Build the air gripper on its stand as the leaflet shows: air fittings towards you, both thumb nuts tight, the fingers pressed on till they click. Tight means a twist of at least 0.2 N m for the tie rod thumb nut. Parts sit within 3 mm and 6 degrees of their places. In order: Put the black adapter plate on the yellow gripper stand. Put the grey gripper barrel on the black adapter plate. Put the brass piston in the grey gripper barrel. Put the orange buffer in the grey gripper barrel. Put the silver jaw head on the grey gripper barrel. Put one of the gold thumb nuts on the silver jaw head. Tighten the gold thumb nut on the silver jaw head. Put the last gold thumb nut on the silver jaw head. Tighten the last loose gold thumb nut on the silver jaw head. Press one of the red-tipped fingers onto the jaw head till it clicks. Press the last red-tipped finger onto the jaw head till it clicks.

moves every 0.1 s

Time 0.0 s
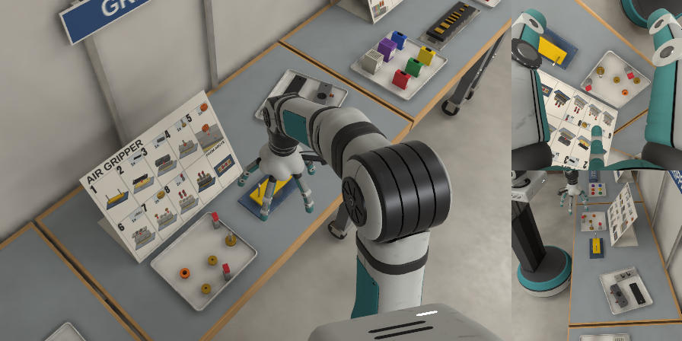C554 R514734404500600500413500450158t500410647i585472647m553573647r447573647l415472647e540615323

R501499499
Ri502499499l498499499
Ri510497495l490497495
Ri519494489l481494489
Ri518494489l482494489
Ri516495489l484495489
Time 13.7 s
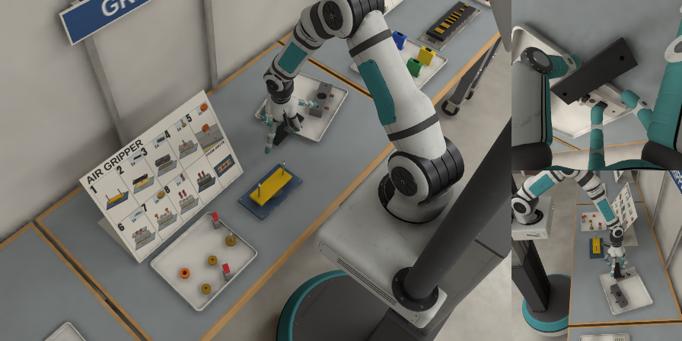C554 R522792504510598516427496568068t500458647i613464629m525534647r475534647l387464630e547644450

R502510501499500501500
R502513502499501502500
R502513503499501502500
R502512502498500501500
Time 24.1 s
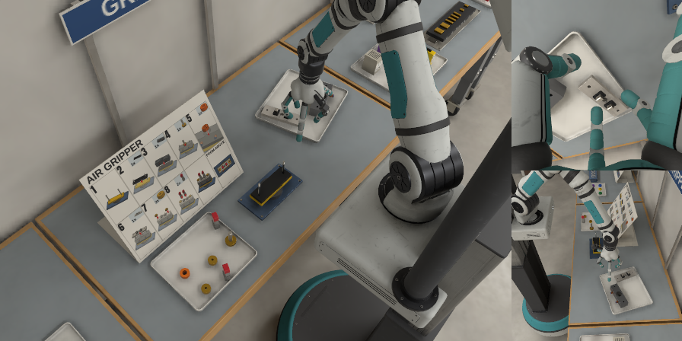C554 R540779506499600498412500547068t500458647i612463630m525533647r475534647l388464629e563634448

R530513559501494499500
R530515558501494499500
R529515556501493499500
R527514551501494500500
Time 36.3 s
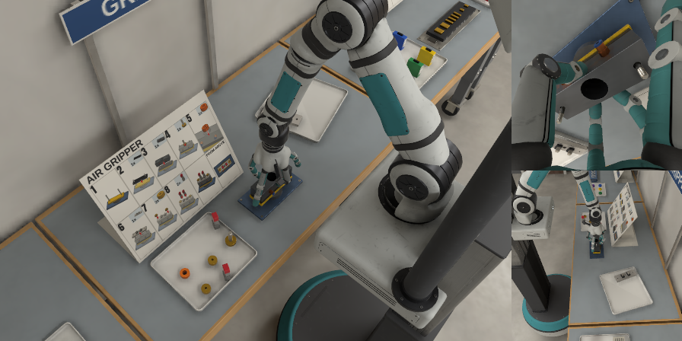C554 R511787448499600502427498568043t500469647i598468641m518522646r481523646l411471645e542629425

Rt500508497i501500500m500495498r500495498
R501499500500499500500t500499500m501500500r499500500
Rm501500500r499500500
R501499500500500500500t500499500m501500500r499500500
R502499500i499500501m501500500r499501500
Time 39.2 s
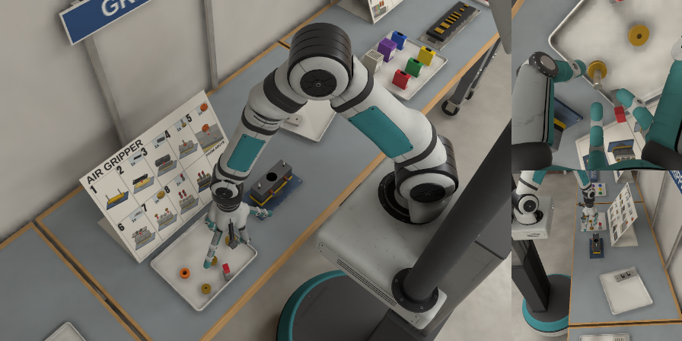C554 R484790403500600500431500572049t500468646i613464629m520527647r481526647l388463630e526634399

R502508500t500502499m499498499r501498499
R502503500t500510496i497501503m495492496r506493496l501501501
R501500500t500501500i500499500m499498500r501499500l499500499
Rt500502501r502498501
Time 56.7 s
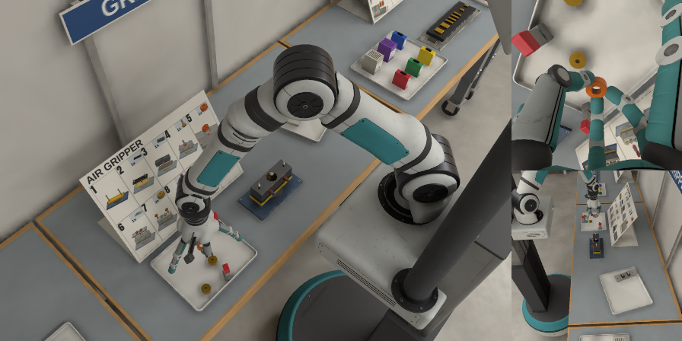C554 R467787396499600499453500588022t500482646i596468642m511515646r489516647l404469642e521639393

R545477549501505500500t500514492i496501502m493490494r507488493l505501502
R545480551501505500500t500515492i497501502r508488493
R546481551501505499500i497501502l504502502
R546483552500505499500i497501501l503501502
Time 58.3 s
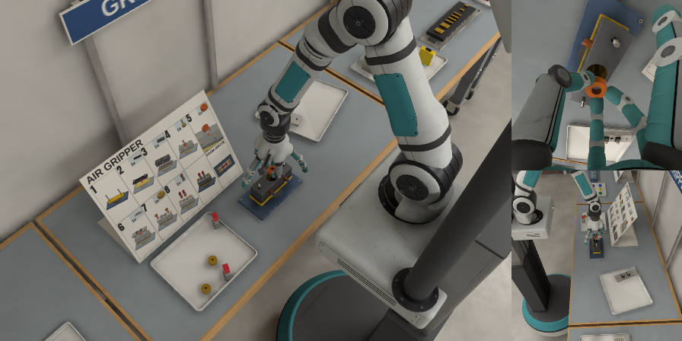C554 R512776448500600501469499595021t500483646i589471645m511515646r489516647l411471645e549623420

R500501498502500500500
R500503498
R501504499
R502504500
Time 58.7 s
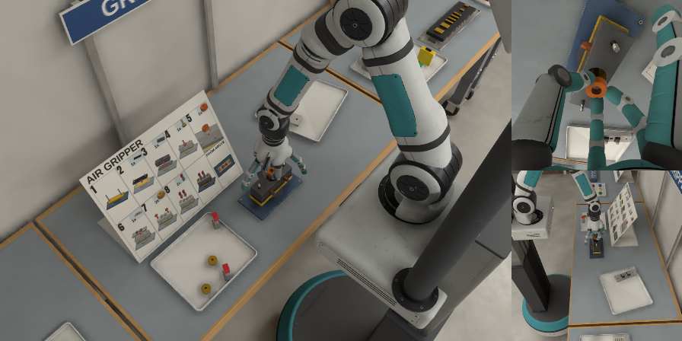C554 R512778447500600502469498595021t500483646i589471645m511515646r489516647l411471645e548623420

R502504501
R502504501
R502505500
R501505500
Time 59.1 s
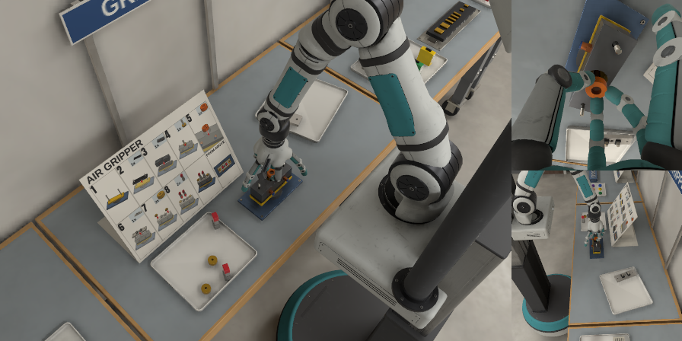C554 R512781447500600502469498595021t500483646i589471645m511515646r489516647l411471645e546625421

R501505500
R501504500
R502504500
R502503500
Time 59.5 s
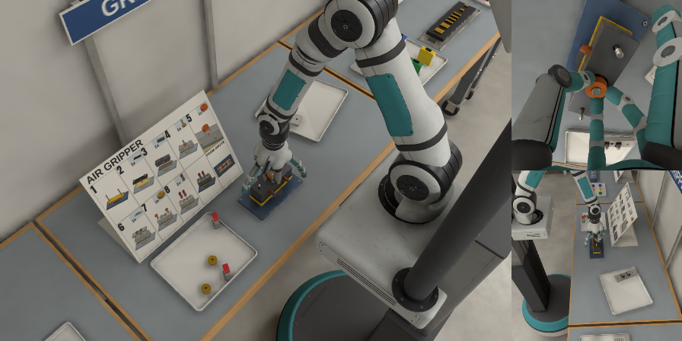C554 R512783447500600502469498595021t500483646i589471645m511515646r489516647l411471645e545626422

hold
R501500500
hold
R501499500
Rt500507496m497495497r504494496
Rt500499500m500499500r500499500
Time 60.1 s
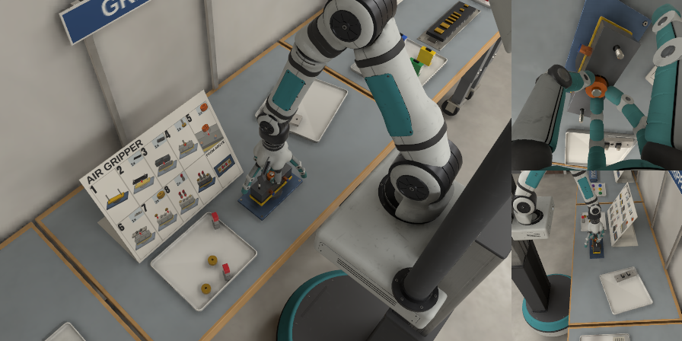C554 R512783447500600502469498595022t500482646i589471645m511516646r488516647l411471645e544626423

Rm500501500r500501500
Rm500501500r500501500
Rt500500499m500501500r500501500
Rt500499500m501501500r499501500
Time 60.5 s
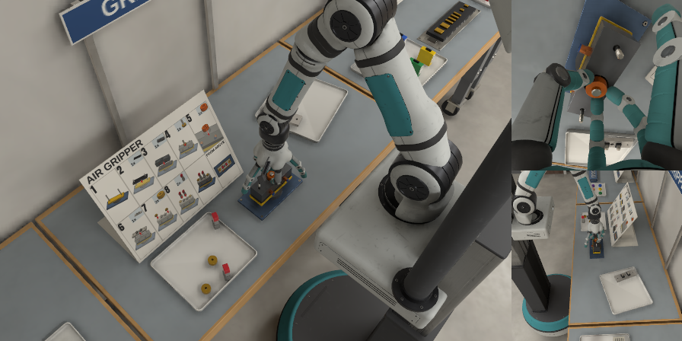C554 R512783447500600502469498595025t500480646i589471645m512517646r488518647l411471645e544626423

Rt500495499i502500499m503504499r497504499l498500499
Rt500490500i512496493m506507500r495506500l488496493
R501496500t500488500i517494489m507509500r494508500l487496492
R501490501t500488500i518494488m508510500r493509500l487496492
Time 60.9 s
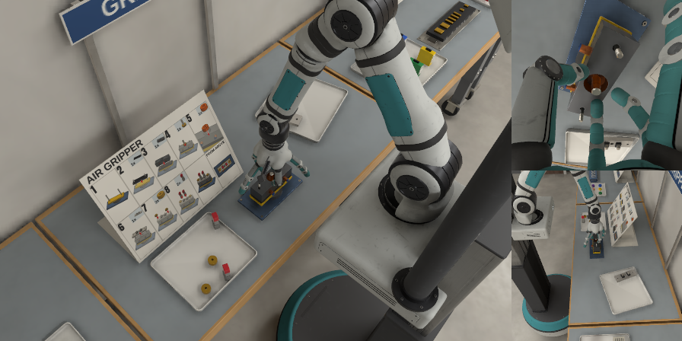C554 R512782447500600502469498595043t500470646i601467638m517524646r483524647l401468640e545626422

R503485507500502500500t500489500i512496491m507510500r493510500l488496491
R505482518500505499500i508497493m505506500r495507500l489496491
R506486534499509500500r497504500
R508495550499512500500i503499497l495498495
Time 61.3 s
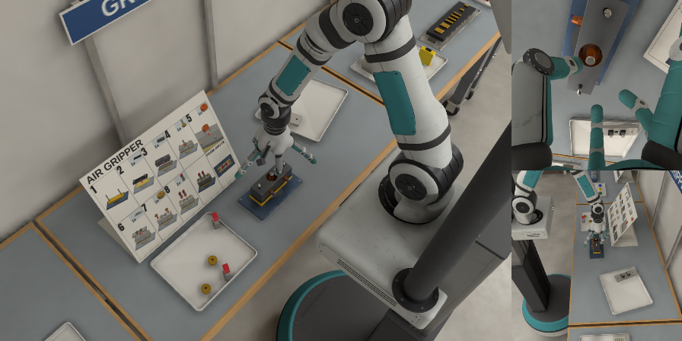C554 R513776457500600501478499598062t500461646i611464630m523531646r477532647l389464631e550624423

R510504560500515500500
R510510563500516500500
R510513564500517500500
R511514564500517500500l499500500
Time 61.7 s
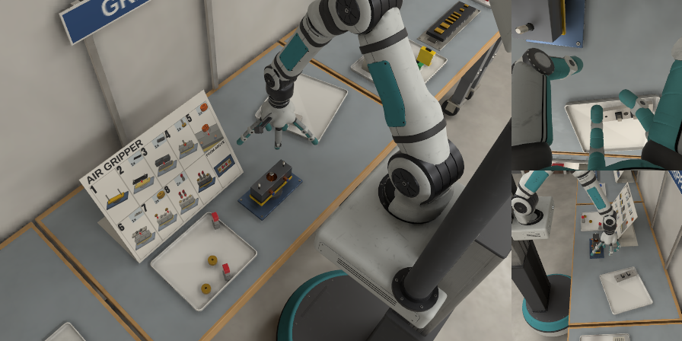C554 R517781485501600500502500600062t500461646i612463629m523531646r477532647l388463629e551631438

R511514563501517500500
R510516563501517500500
R510517561501516500500
R509518558501515500500
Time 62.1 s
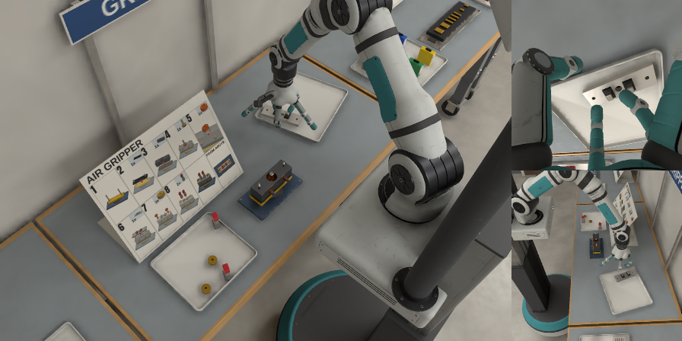C554 R521788511501600500526500596062t500461646i612463629m523531646r477532647l387463629e552644453

R508515548501513500500
R506511533501509500500
R503505518501505501500
R501501506
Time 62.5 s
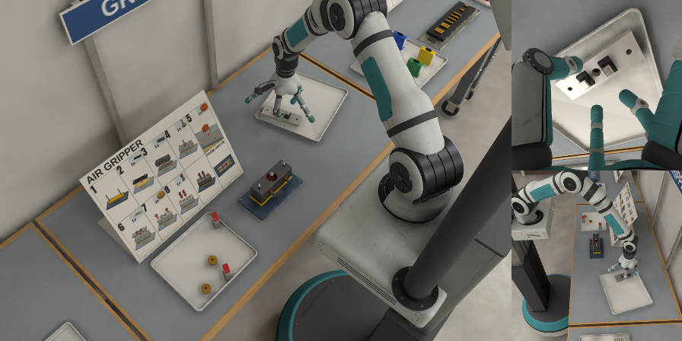C554 R523792524500600499537500593062t500461646i612463629m523531646r477532647l387463629e553654462

hold
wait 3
R500499499
hold
R500499499
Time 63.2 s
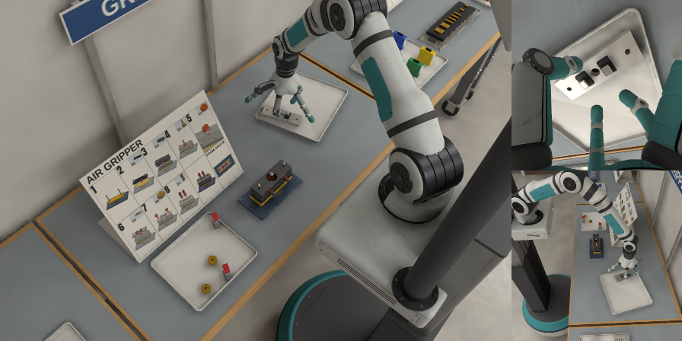C554 R523792524500600500538500593062t500461646i612463629m523531646r477532647l387463629e553654462

hold
hold
R500506499
R500514498
R500520499
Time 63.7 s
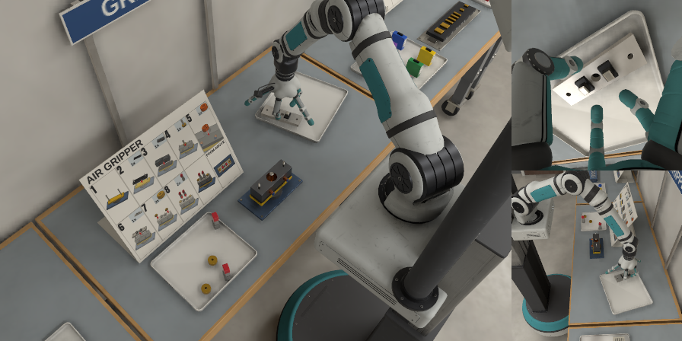C554 R522796524500600500538500593062t500461646i612463629m523531646r477532647l387463629e553656462

R500520500500501500500
R501515499
R501508499500500500500
R501503499
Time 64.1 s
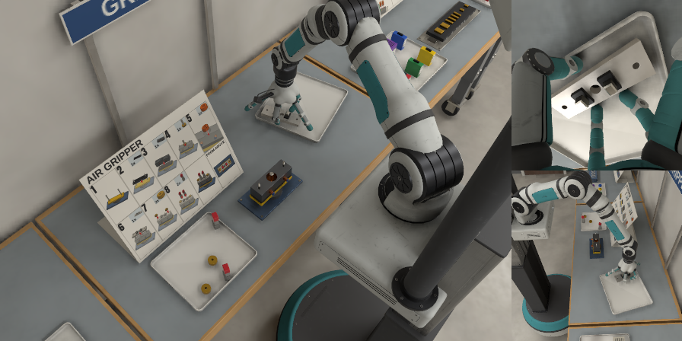C554 R522802524500600500538500592062t500461646i612463629m523531646r477532646l387463629e551661465

hold
hold
Rt500503500m498498500r501497500
Rt500504500m498497500r502496500
Rt500504500
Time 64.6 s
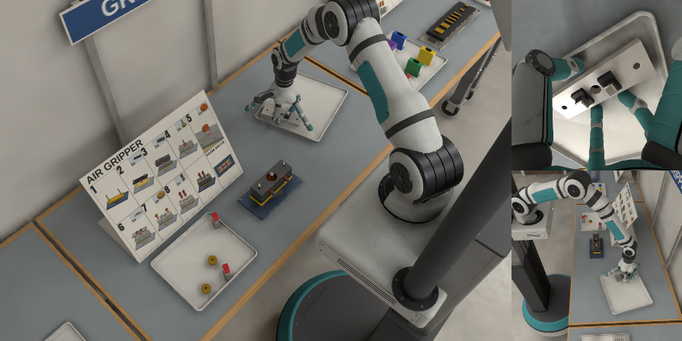C554 R522802524501600500538500592057t500464646i612463629m522529646r478530646l387463629e551661465

Rt500504500m498497500r503496500
Rt500504500m498497500r503497500
Rt500504500m498497500r503497500
Rt500504500m497497500r500501500
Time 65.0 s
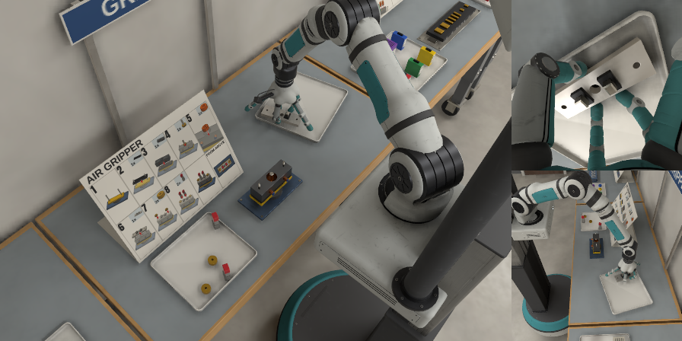C554 R522802524500600500538500592049t500468646i612463629m519527646r481527646l387463629e551661465

Rt500504500m497497500r499501500
Rt500503499m498498499r502497499
Rt500512495i497501503m494491496r507489496l503501502
Rt500520490i495502505m490484492r512483492l506502505
Rt500523487i494502505m489482490r512482490l506502505
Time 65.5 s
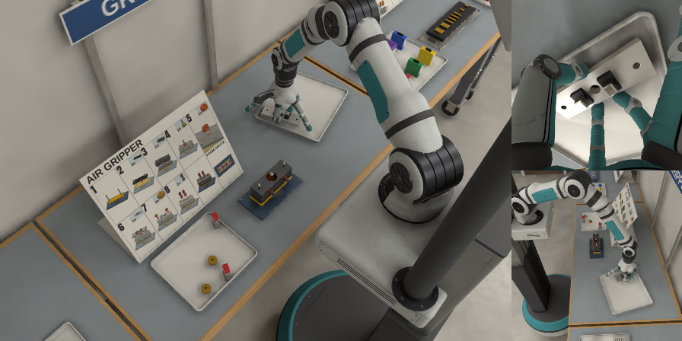C554 R522802524500600500538500592044t500470646i611464631m516525646r484525646l390464631e551662465

Rt500524487i494502505m491482491r510482491l506502505
Ri494502505m493482492r506483493l506502505
R500495499500499500500i494502505m495482492r504482493l506502505
R500489496500498500500i494502504m496481492l506502504
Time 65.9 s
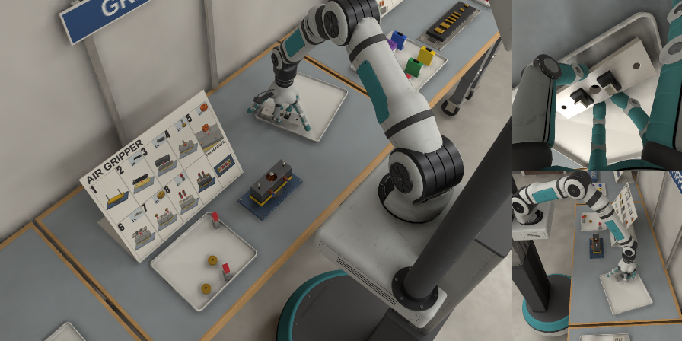C554 R522801524500600499537500593041t500471646i603467638m514525645r487525645l397466638e551661465

R498479486500493500500i494502504r503481492l506502504
R496469472500486500500i494502504m497480492l506502504
R494463458501479500500t500523488i494502504l507502504
R493464446500474500500
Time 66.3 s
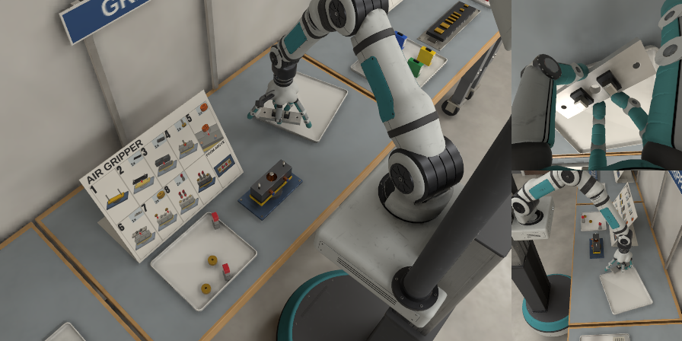C554 R521791513500600500519500598041t500471646i597469642m514524645r486525645l404468642e552648457

R491470438500471500500m498480492r502480492
R490476435499470500500m499480492l504501502
R490479433499470500500r500480493l503501502
R491481433499470500500
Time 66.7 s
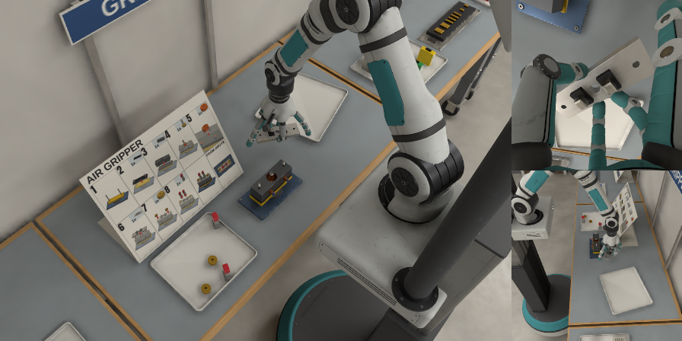C554 R516779482500600501471499596041t500470646i594469644m515524645r486524645l409470645e551633440

R491483432499469500500t500524487m500480492r499481493l502501501
R491485432499469500500l500501500
R491489438499473500500
R493495449499478500500m501480493r498481493l500500499
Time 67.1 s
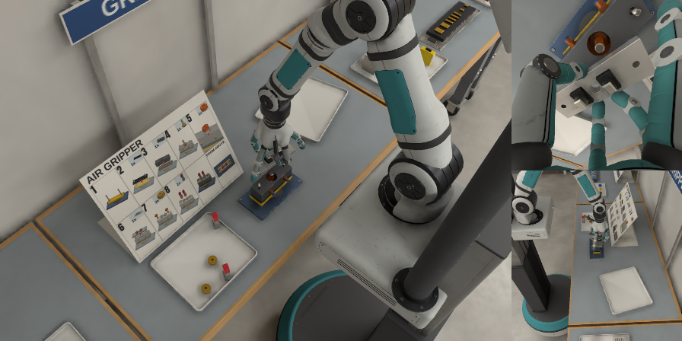C554 R512774458500600501437499578041t500470646i594469644m515523645r486524645l410471645e551623424

R496501465499484500500
R498504482499492500500
R500503494499497500500
Rt500525487m502480493r497481494l500500501
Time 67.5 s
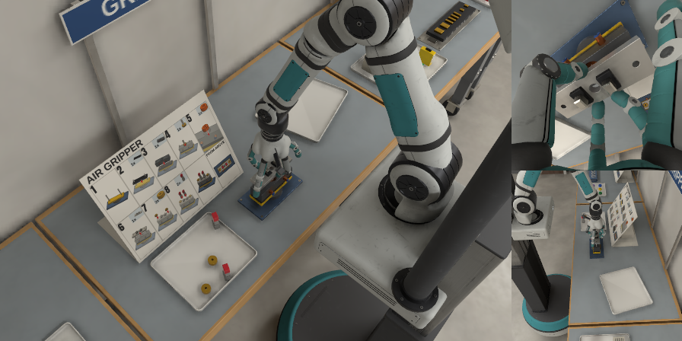C554 R511775448500600500426500567041t500469646i594469644m515523645r486523645l410471644e550622420

hold
Rm503480493r496481494
R501499500
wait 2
R502499501m504480492r496481493l500500499
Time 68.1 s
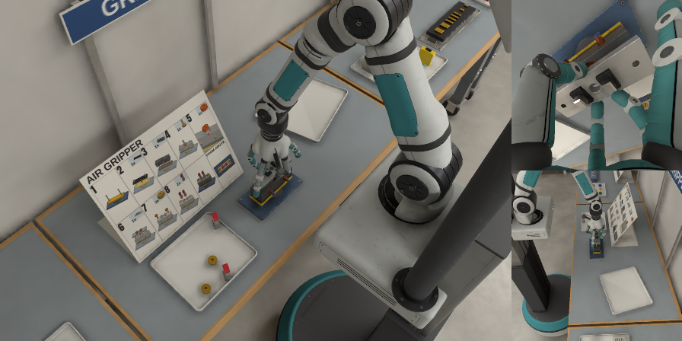C554 R511775448500600500426500567042t500469646i594469644m516523645r484523646l410471645e549623420

hold
R502499501
hold
hold
hold
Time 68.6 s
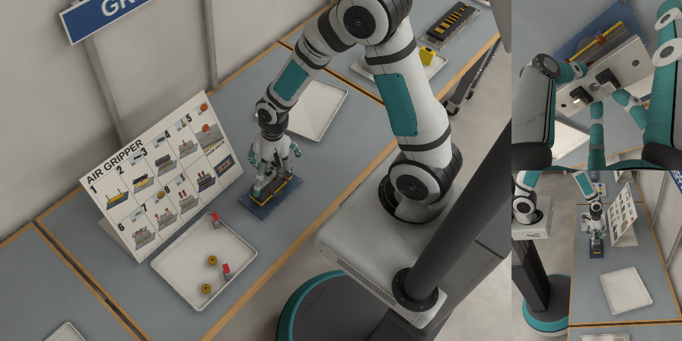C554 R511776448500600500426500567042t500469646i594469644m518522645r484523646l411471645e549623420

R502500500501501500500
R502501500501502499500t500526486m503481493r496481493l501500501
R502502500
R502503500
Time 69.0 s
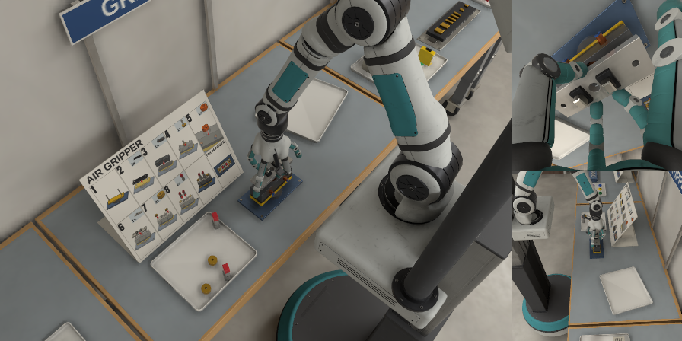C554 R511776448501600501427500568043t500469646i594469644m518522645r483522646l411471645e549623420

R502504500
R502504500
R501504500
R501504500
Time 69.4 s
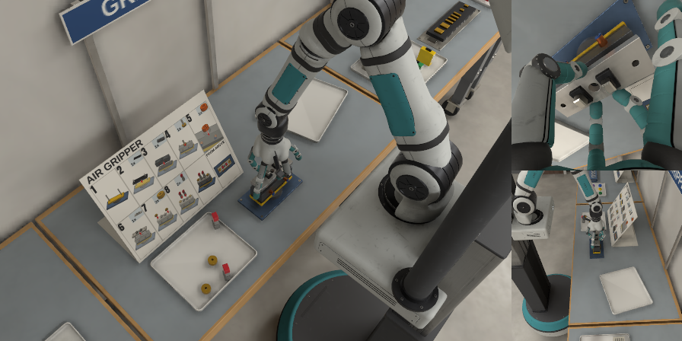C554 R511779448501600501427500568043t500469646i594469644m518522645r482522646l411471645e547624421

R501505500
R501505500
R502504500
R502503500
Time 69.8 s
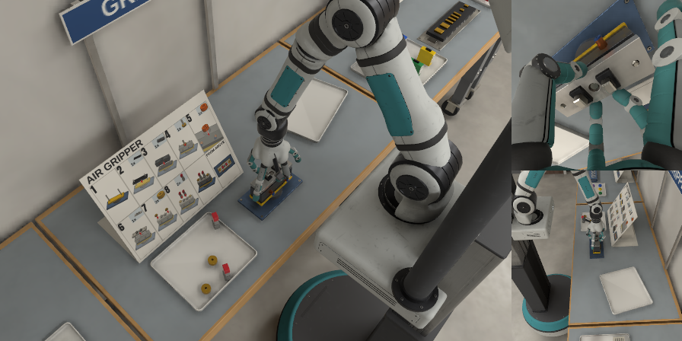C554 R511781448501600501427500568043t500469646i594469644m518522645r482522646l411471645e545626423

R502504500
R501504500
R501502500
hold
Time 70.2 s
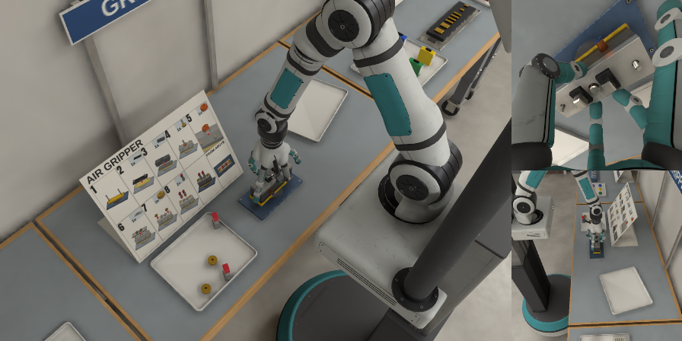C554 R511783448501600501427500568043t500468646i594469644m518522645r482522646l411471645e544627424

hold
R501500500t500521490m499487495r501488495
Rt500507498m500495499r499495499
Rt500499500m501500500r499500500
Rm501500500r499500500
Rm501501500r499501500
Rt500500499m501501500
Rt500498500m502502500r498502500
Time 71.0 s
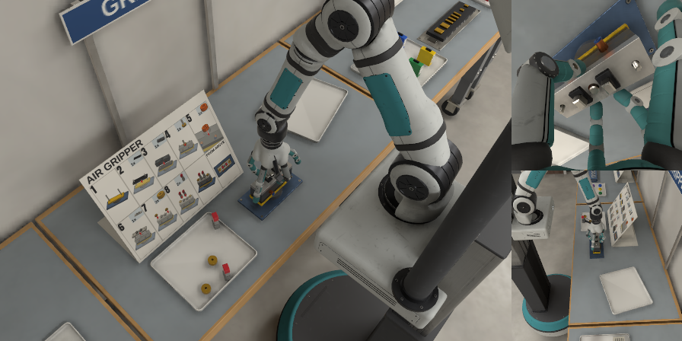C554 R511783448501600501427500568048t500466647i594469644m519524646r481524646l411471645e544627424

R501498500t500493500i506498496m505507500r495507500l492497496
R501493499t500493500i511497493r495508500l485495492
R498488495500499500500t500496500i514495490r496506501l485495491
R490485484500496501500i513496490m501503501l488497492
